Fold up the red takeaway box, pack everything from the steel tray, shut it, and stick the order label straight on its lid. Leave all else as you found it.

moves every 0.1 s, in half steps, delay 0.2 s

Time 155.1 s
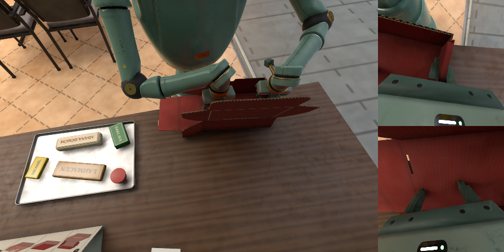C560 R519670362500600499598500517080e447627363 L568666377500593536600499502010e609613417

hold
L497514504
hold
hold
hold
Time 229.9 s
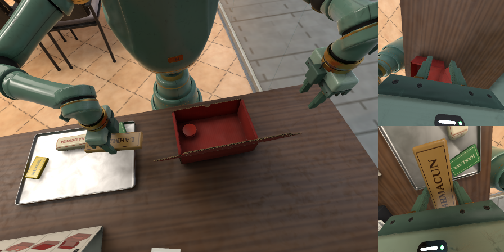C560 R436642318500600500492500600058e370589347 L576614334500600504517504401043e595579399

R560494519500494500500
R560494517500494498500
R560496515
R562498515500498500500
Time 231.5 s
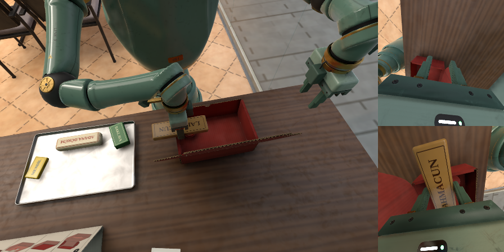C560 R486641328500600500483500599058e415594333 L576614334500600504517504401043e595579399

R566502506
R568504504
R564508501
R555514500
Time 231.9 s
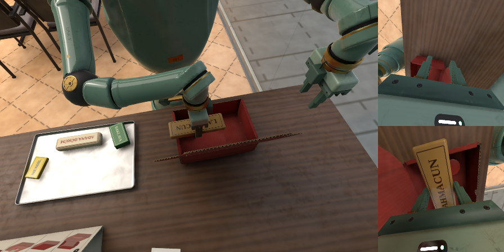C560 R502642330500600501482499598058e432594335 L576614334500600504517504401043e595579399

R539524496
R526532490
R514546488
R507558491
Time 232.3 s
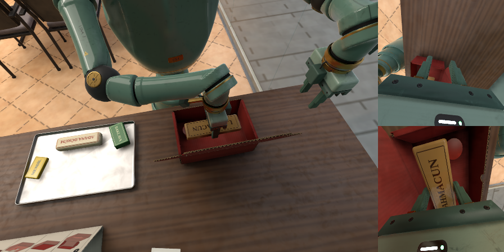C560 R513646329500600501482499598058e442596339 L576614334500600504517504401043e595579399

R501562494
R498560498
R498554500
R498546500
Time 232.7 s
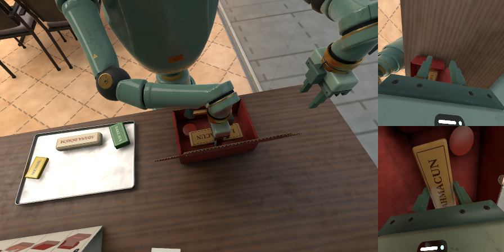C560 R515657327500600501482499598058e444600342 L576614334500600504517504401043e595579399

R498534500
R498524500
hold
hold
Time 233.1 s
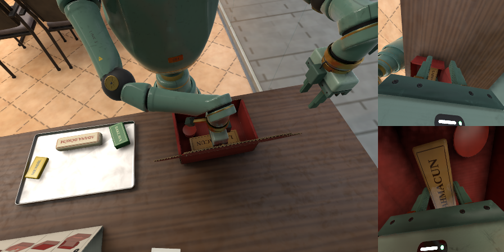C560 R515667327500600501482500598058e445604345 L576614334500600504517504401043e595579399

R500498500
hold
hold
R500500500
R500500498
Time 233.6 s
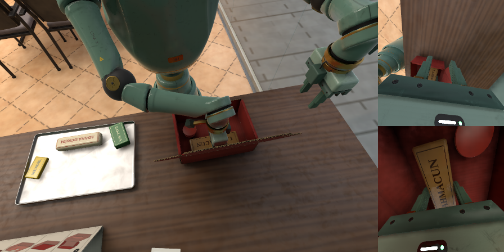C560 R515669327500600500482500598058e445605346 L576614334500600504517504401043e595579399

hold
R500500500500500500515
R498500500500500502508
hold
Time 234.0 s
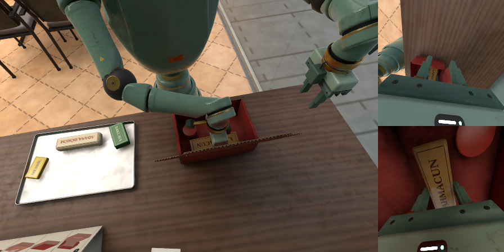C560 R515669327500600500482500598060e445605346 L576614334500600504517504401043e595579399

R500498500
hold
hold
R500498502
R500488502
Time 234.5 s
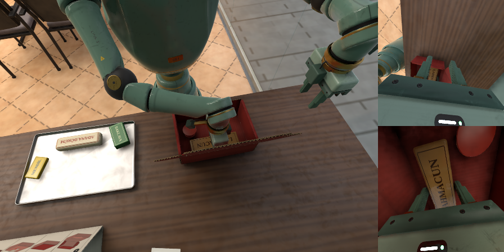C560 R515669327500600500482500598066e446605346 L576614334500600504517504401043e595579399

R498476500
R498462500
R498448502
R497436504
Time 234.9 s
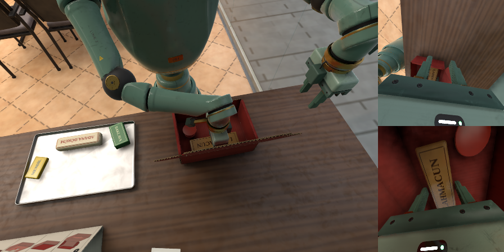C560 R515664327500600500482500598066e445603344 L576614334500600504517504401043e595579399

R493432509500500500500
R486436514
R476444515
R456454512
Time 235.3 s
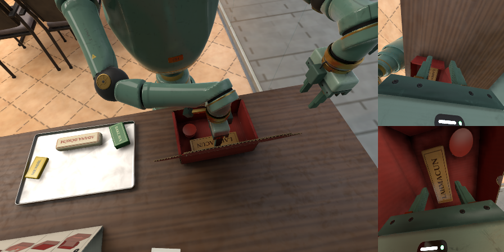C560 R513652328500600500482500598066e443599341 L576614334500600504517504401043e595579399

R436462509
R424472507e426494479
R420480506502500500505
R424490507
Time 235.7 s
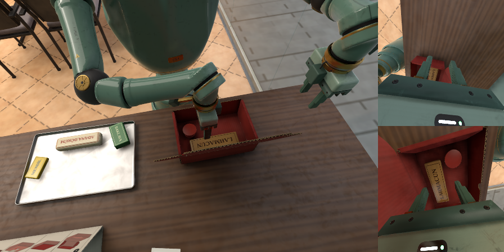C560 R501642330501600499482501598066e429595335 L576614334500600504517504401043e595579399

R428496506
R428500508
R428500508
R428500508e432502510
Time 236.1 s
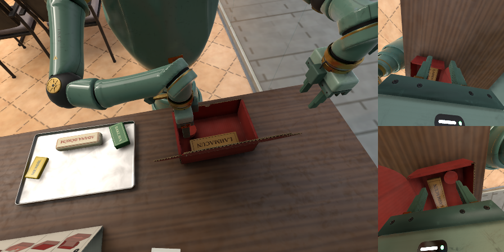C560 R485641331501600500482500598071e413595333 L576614334500600504517504401043e595579399

R426500507
R426500509
R426500511500500502504
R426500509
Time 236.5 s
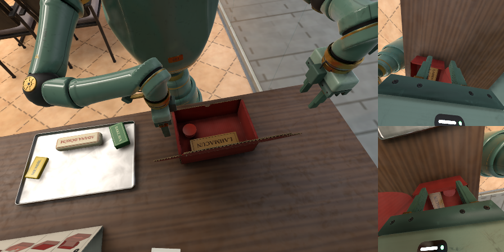C560 R471641332501600500482500598071e401595335 L576614334500600504517504401043e595579399

R426500507502500500497
R426500505e431496532
R426502505
R426502507500502502500
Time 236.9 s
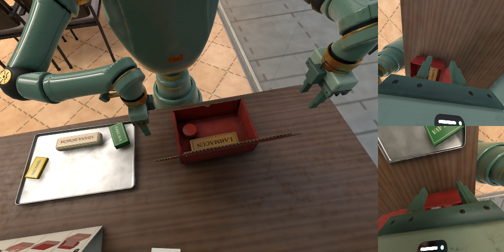C560 R453641334501600500482500598072e381593341 L576614334500600504517504401043e595579399

R428502509
R428504509
R426508507
R424506507
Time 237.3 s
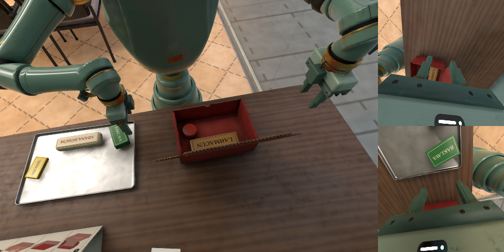C560 R438641335500600500483500599072e367589350 L576614334500600504517504401043e595579399

R426504507
R428506506500502500500
R429508504
R429508502
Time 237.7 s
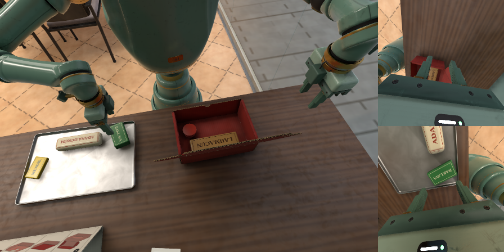C560 R424643336500600500483500599072e356584358 L576614334500600504517504401043e595579399

R430506498
R432508494
R434512492
R432516492
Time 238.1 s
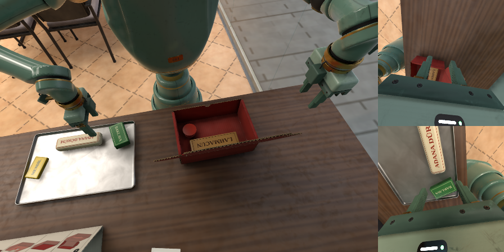C560 R407645335500600500484500599072e346571370 L576613334500600504517504401043e595579399

R430520492500502500500
R437520489
R445518488
R459514490
